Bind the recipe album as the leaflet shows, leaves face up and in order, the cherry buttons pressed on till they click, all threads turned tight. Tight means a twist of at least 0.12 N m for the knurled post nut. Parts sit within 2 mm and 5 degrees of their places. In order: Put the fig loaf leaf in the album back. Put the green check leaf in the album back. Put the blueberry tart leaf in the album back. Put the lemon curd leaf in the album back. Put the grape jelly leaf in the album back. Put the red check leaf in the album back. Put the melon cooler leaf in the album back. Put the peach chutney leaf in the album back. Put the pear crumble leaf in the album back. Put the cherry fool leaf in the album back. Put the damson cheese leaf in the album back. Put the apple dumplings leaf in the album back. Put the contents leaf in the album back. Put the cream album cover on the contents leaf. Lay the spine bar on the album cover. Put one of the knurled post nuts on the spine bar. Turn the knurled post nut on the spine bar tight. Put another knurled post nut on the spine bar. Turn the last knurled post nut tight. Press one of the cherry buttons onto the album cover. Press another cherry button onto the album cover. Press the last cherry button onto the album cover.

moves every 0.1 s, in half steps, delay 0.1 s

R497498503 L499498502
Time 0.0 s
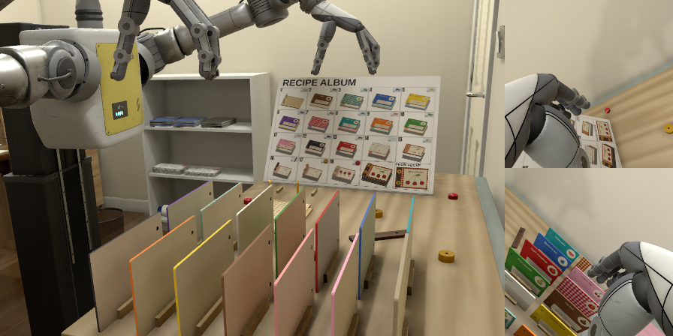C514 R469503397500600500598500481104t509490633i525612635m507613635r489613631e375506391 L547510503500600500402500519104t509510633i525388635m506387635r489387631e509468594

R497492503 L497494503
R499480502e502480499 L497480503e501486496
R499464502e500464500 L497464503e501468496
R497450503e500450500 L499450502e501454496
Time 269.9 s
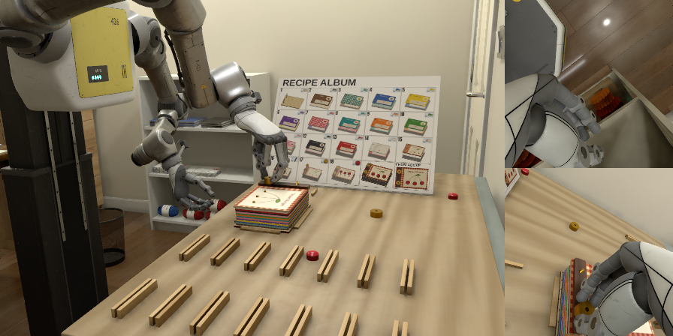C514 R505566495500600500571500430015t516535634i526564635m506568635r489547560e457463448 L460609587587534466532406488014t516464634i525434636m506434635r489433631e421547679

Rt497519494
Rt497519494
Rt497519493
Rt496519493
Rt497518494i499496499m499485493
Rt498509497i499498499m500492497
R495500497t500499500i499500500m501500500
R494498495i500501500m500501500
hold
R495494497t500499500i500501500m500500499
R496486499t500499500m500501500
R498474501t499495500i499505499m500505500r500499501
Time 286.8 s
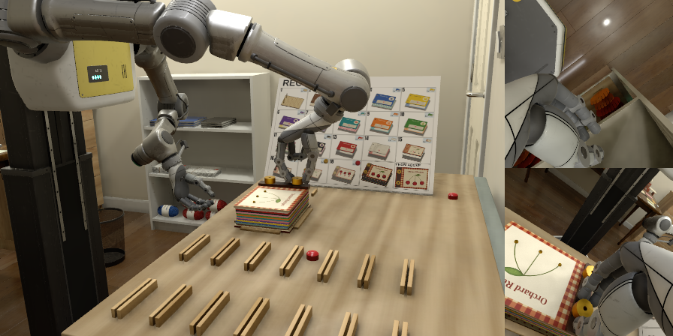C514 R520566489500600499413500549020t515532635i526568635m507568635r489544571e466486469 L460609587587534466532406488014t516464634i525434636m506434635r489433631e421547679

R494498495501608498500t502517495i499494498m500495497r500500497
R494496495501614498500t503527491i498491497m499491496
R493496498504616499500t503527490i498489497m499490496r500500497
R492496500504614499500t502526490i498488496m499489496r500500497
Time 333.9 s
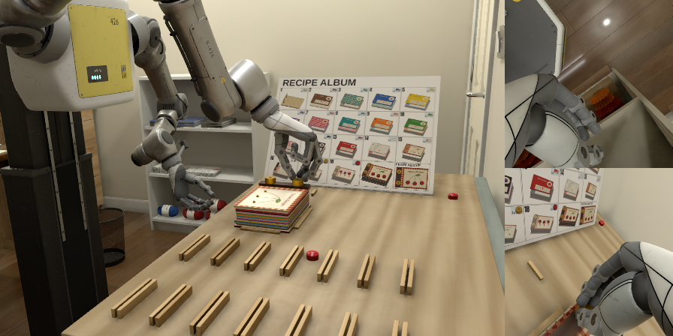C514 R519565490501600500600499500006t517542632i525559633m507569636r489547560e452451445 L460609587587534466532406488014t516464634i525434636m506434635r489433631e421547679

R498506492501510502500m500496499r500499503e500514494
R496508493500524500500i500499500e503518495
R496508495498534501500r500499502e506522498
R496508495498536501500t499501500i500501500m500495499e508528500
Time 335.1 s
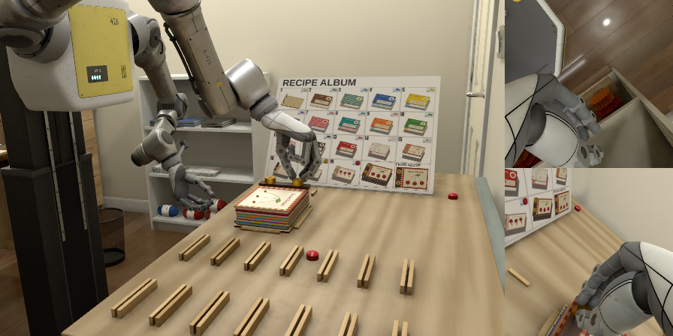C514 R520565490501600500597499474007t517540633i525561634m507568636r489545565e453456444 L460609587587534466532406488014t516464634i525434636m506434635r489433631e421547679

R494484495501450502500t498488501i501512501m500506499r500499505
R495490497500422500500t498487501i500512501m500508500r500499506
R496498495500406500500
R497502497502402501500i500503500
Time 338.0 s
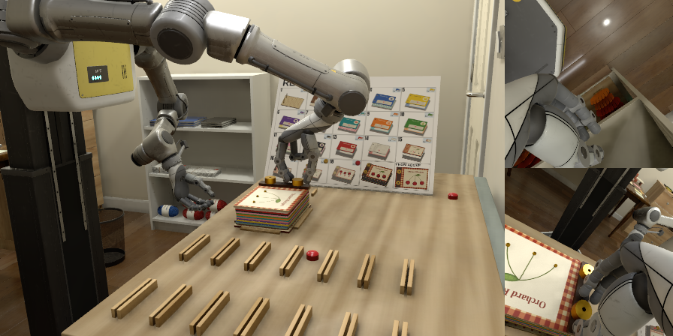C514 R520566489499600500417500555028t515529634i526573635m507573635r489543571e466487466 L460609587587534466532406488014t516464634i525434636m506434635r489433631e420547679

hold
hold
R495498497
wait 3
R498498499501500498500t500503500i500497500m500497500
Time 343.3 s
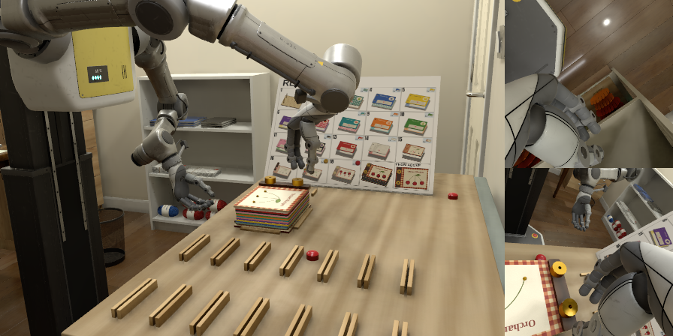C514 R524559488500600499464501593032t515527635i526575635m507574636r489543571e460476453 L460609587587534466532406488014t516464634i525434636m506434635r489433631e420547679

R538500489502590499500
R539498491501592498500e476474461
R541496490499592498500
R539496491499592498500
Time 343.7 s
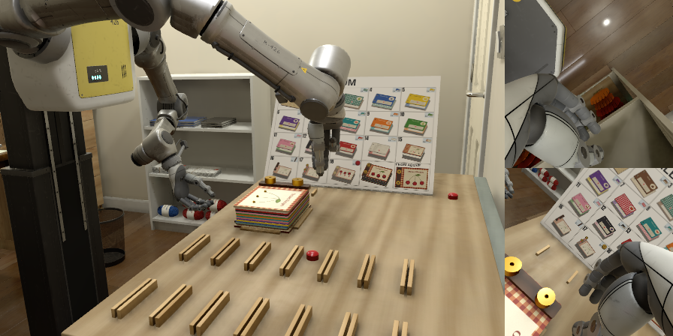C514 R533560486499600500527501596032t515527635i526575635m507574636r489543571e455472444 L460609587587534466532406488014t516464634i525434636m506434635r489433631e420547679

R539498491501590498500
R541498490501592496500
R543500490499592496500
R541502492499586498500
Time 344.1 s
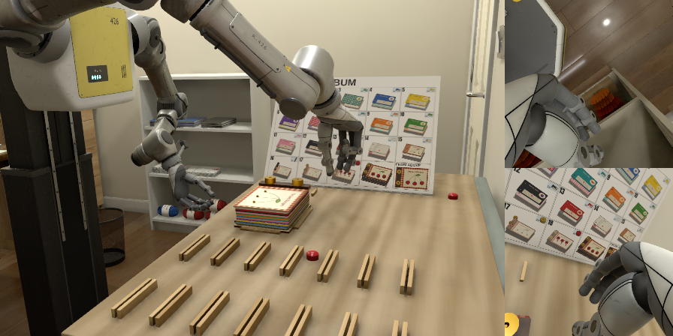C514 R542560484499600500579501561032t515527635i526575635m507574636r489543571e454464443 L460609587587534466532406488014t516464634i525434636m506434635r489433631e420547679

R536504494499562498500
R527506494497538497500
R523508493497524497500
R521510494498520499500
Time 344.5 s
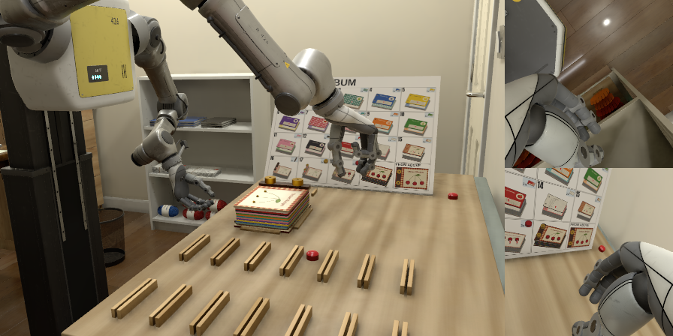C514 R549561483499600501597501525032t515527635i526575635m507574636r489543571e458458453 L460609587587534466532406488014t516464634i525434636m506434635r489433631e420547679

R521512494499520498500
R522512496499520498500
R527506499499518496500
R526508497499520498500
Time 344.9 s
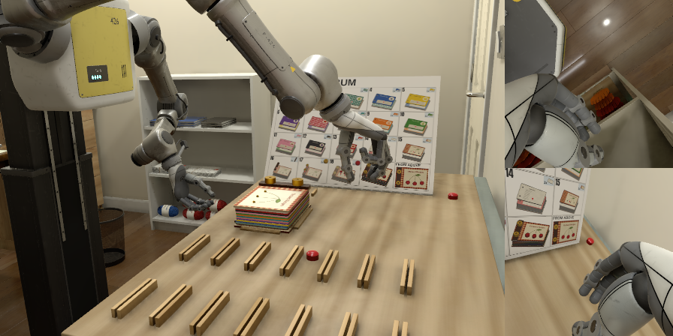C514 R554564481500600501599500511032t515527635i526575635m507574636r489543571e462459459 L460609587587534466532406488014t516464634i525434636m506434635r489433631e420547679

R535522490498524501500
R547536484498526501500
R557548479496528501500
R542540488496522499500
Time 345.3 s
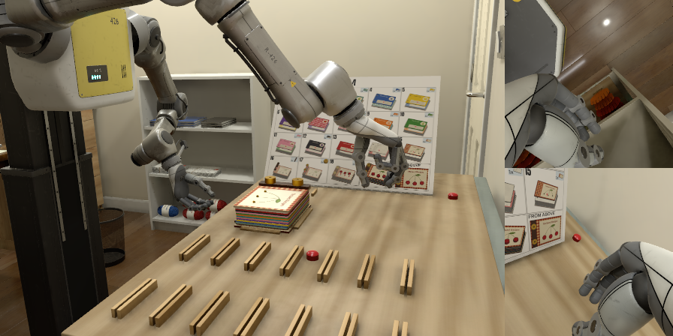C514 R563569479500600501600500496032t515527635i526575635m507574636r489543571e466463469 L460609587587534466532406488014t516464634i525434636m506434635r489433631e420547679

hold
R503500495498504499500
hold
hold
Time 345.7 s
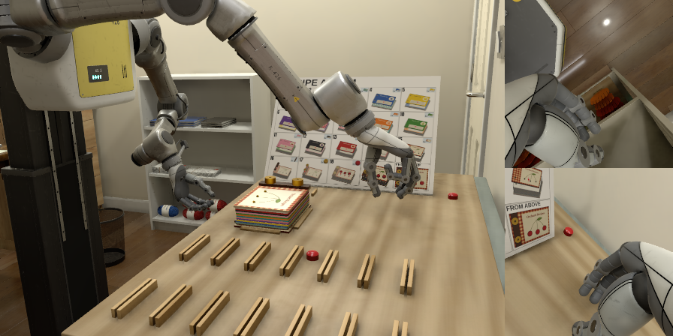C514 R567572478500600500599500489032t515527635i526575635m507574636r489543571e469471476 L460609587587534466532406488014t516464634i525434636m506434635r489433631e420547679

hold
B504504500
B512512500
R498500501 B524522500
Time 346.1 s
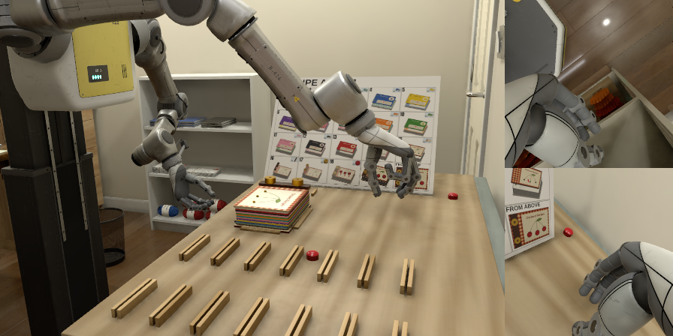C514 R568572479500600500599500488032t515527635i526575635m507574636r489543571e469471477 L461609587588534466532406488014t516464634i525434636m506434635r489433631e421547679

B534531500
B541538500
B544542500
B544541500
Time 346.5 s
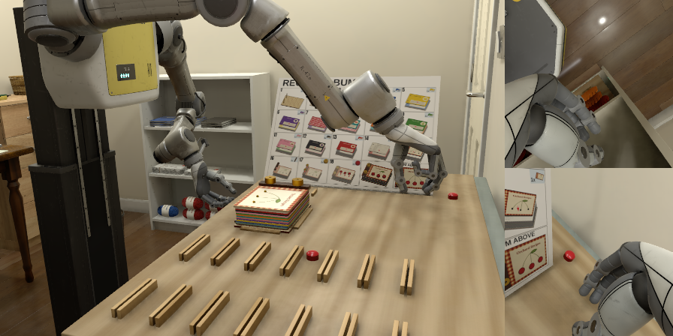C514 R583573485500600500599500488032t515527635i526575635m507574636r489543571e485472483 L477609593587534466532406488014t516464634i525434636m506434635r489433631e437547685

R492492500499500498500 B541538500
B534532500
B524523500
B513512500
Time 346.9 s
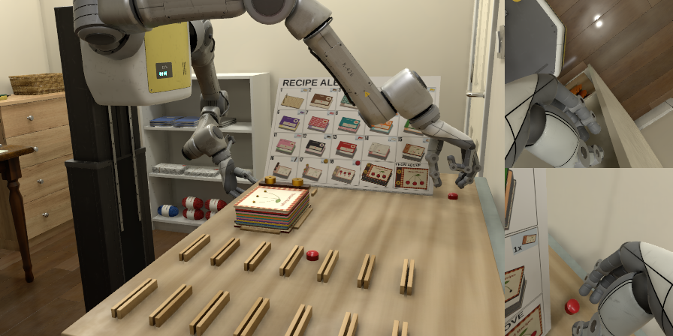C514 R605573493500600500599500488032t515527635i526575635m507574636r489543571e506471491 L498609602587534465532406488014t516464634i525434636m506434635r489433631e458547693

hold
hold
hold
hold
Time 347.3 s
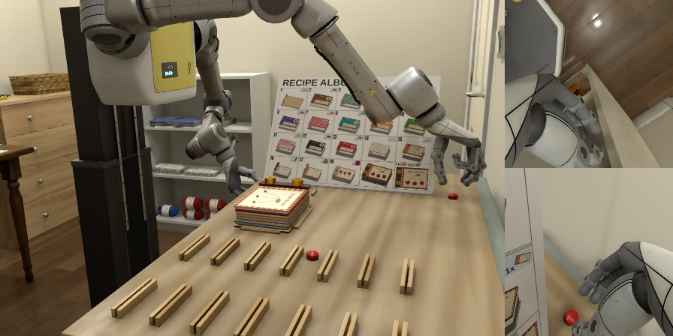C514 R608572494501600500599499488032t515527635i526575635m507574636r489543571e510471493 L501609603587534466532406488014t516464634i525434636m506434635r489433631e462547695

hold
hold
hold
hold
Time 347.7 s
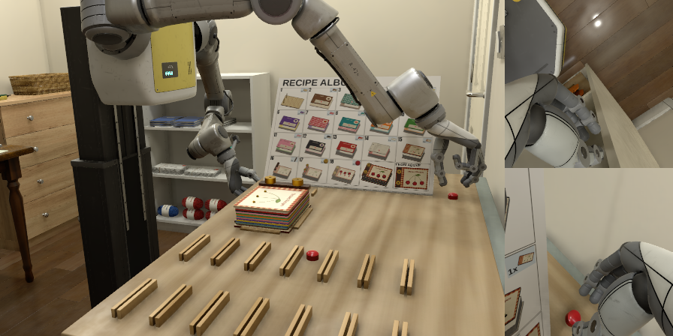C514 R609573495500600500599500488032t515527635i526575635m507574636r489543571e510471493 L502609603587534466532406488014t516464634i525434636m506434635r489433631e462547695

hold
hold
R496516501t500502500m500499500e503526495
R498532499i500498500e500546485
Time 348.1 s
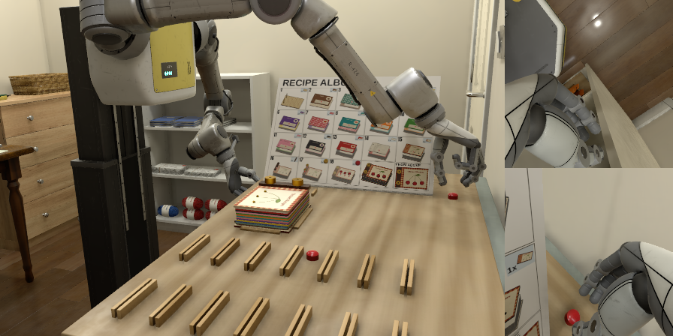C514 R609573495500600500599500488032t515527635i526575635m507574636r489543571e510471493 L502609603587534466532406488014t516465634i525434636m506434635r489433631e462547695

R498534499e495548483
R497524497
R496514499
R496510499e496520495
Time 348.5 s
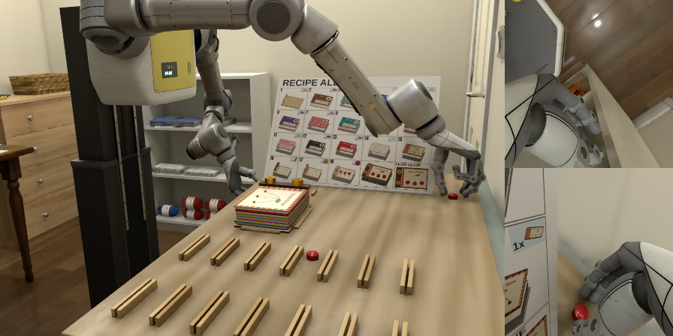C514 R609579495500600500599500488029t515528635i526573635m507573636r489543571e510479490 L502609603587534466532406488014t516465634i525434636m506434635r489433631e462547695

Re495516489
hold
R496502499t500500499
hold
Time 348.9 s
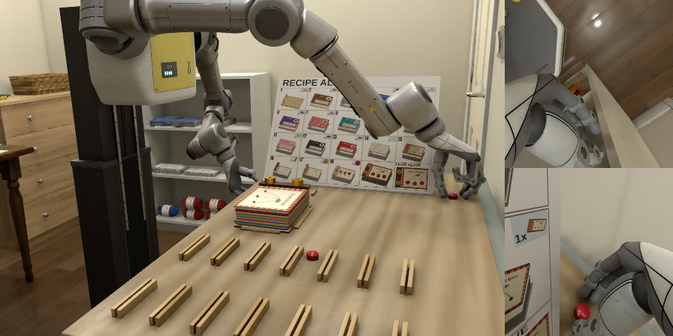C514 R609580495500600500599500488029t515528635i526573635m507573636r489543571e509481489 L502609603587534466532406488014t516464634i525434636m506434635r489433631e462547695

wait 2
Ri500498500m500498500e498510494
Rt501504500i500495500m500495500
Rm500495500e494512487
Ri499494500m500495500
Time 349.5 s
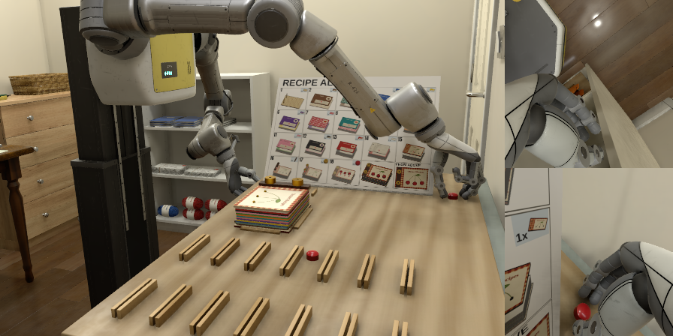C514 R609580495500600500599499488027t515529634i526572636m507572636r489543571e509482488 L502609603587534466532406488014t516464634i525434636m506434635r489433631e462547695

Rt500503501i499494500m500495500
Ri499493500m500495500e495512491
Rt501504500i500491499m500494500
Rt500501500i500491499m500499500
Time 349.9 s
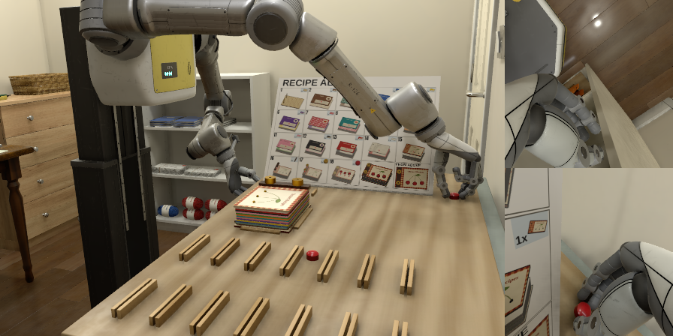C514 R609580495501600500599499488018t516533635i526567637m507565636r489543571e508483486 L502609603587534466532406488014t516464634i525434636m506434635r489433631e462547695

Rt500502499i500497499m500498499e497510497
Rt501506498i499497498m500497498r500500499
Rt501507498r500500497
R494500500500498500500
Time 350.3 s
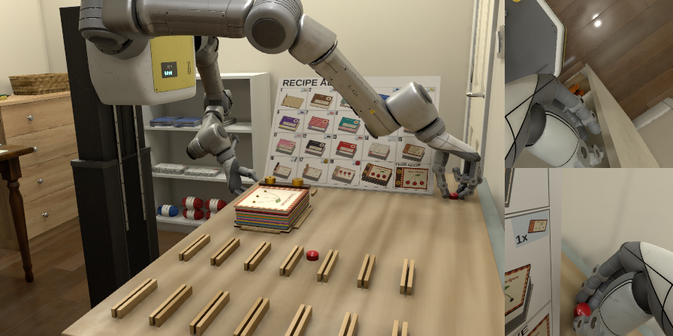C514 R609580495501600500599499488015t516533634i526564636m507564636r489543571e508484484 L502609603587534466532406488014t516464634i525434636m506434635r489433631e462547695

R496500499r500500497
hold
Rr500501498
R496494499
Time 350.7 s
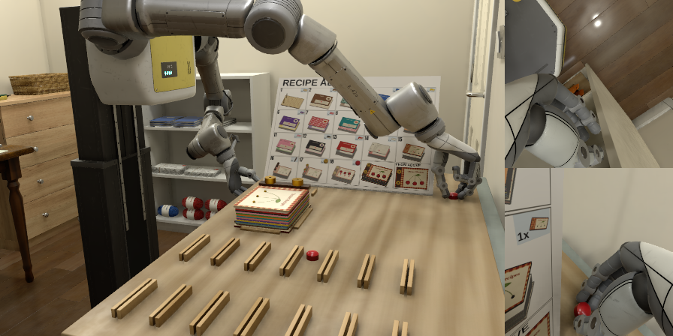C514 R609580495500600500599500489014t516534634i526564635m507564635r489543567e508484484 L502609603587534466532406488014t516464634i525434636m506434635r489433631e462547695

R496460499e491480477
R495418497e487458456 Le502502499
R495390497
R494394500
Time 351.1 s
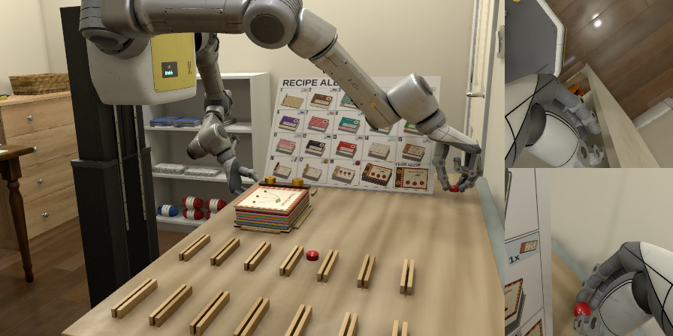C514 R609576495501600500599499489014t516534634i526564635m507564635r489544566e506480479 L502609603587534466532406488014t516464634i525434636m506434635r489433631e462547695

R496430501
R496470501
hold
hold
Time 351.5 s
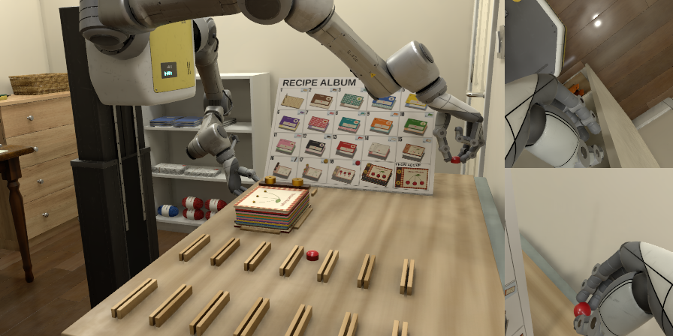C514 R609559495501600500599499489014t516534634i526564635m507564635r489544566e505470476 L501609603587534466532406488014t516464634i525434636m506434635r489433631e462547695

hold
B498495500
B495486500
B490475500
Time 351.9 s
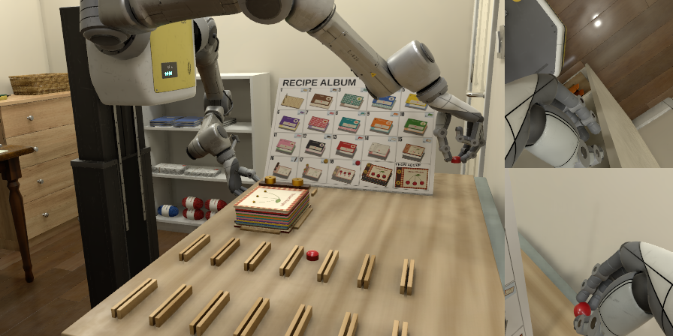C514 R609559494500600500599500489014t516534634i526564635m507564635r489544566e504470476 L501609603587534465532406488014t516464634i525434636m506434635r489433631e461547695

B486464500
B483455500
B480448500
B478442499
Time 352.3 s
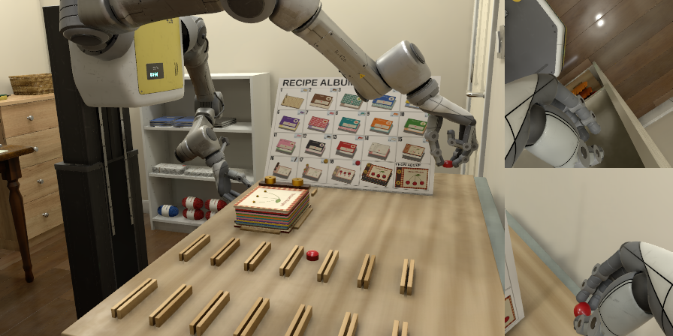C514 R601559486500600500599500489014t516534634i526564635m507564635r489544566e494469464 L493609594587534465532406488014t516464634i525434636m506434635r489433631e452547684

B476437499
B475434500
B474434500
B475435500
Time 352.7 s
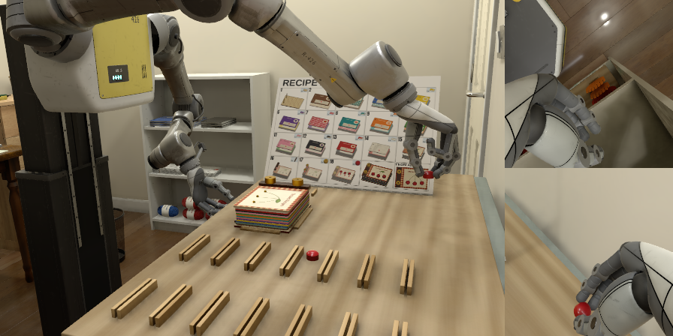C514 R580559464500600500599500489014t516534634i526564635m507564635r489544566e476470445 L473609572587534465532406488014t516464634i525434636m506434635r489433631e434547664

B476437499
B477442499
B480448500
B483456500
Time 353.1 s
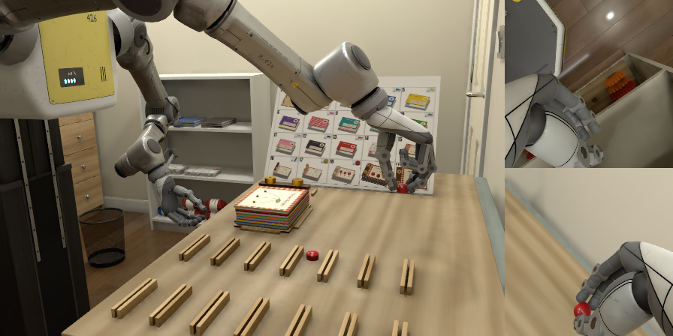C514 R563559445501600500599499489014t516534634i526564635m507564635r489544566e458470425 L457609554587534465532406488014t516464634i525434636m506434635r489433631e415547644

B487464500
B490475499
B494486500
hold
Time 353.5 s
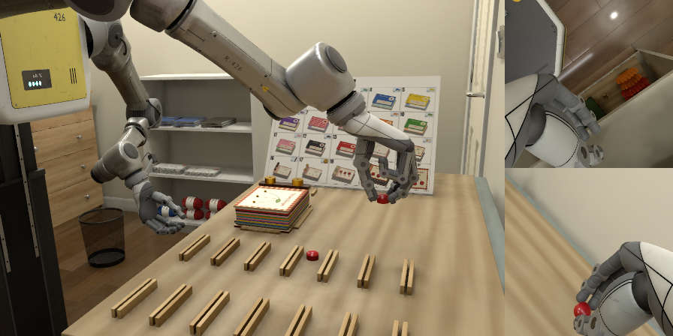C514 R550559430501600500599499489014t516534634i526564635m507564635r489544566e447470413 L443609539587534465532406487014t516464634i525434636m506434635r489433631e404547632

hold
hold
hold
hold
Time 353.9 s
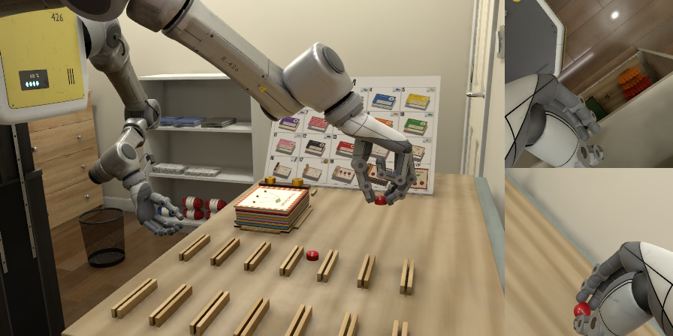C514 R550559431500600500599500489014t516534634i526564635m507564635r489544566e445470412 L443609539587534465532406488014t516464634i525434636m506434635r489433631e403547631

R495494497
R491492505
R468494532
R441498561
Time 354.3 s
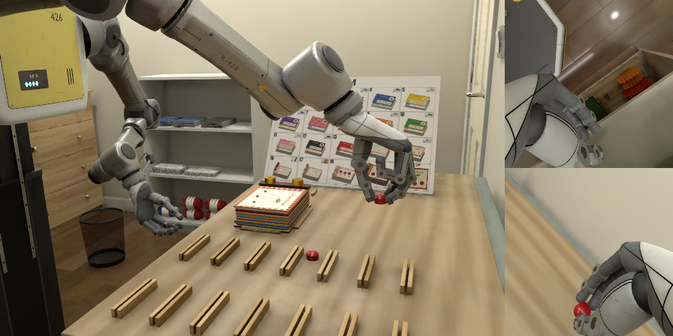C514 R549558431501600500599499489014t516534634i526564635m507564635r489544566e445469412 L442609539587534465532406488014t516464634i525434636m506434635r489433631e403547631

R421500579
R418500582501500502500e489480484
R418502582e494482495
R419502586e499486502
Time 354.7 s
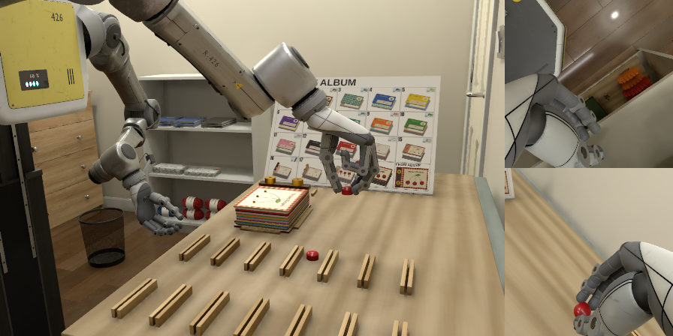C514 R536558445501600499599499489014t516534634i526564635m507564635r489544566e443464407 L442609539587534465532406488014t516464634i525434636m506434635r489433631e403547631

R419504586e502494506
R416502585e506496513
R416504585e507494519
R418502584501500504500e512496528
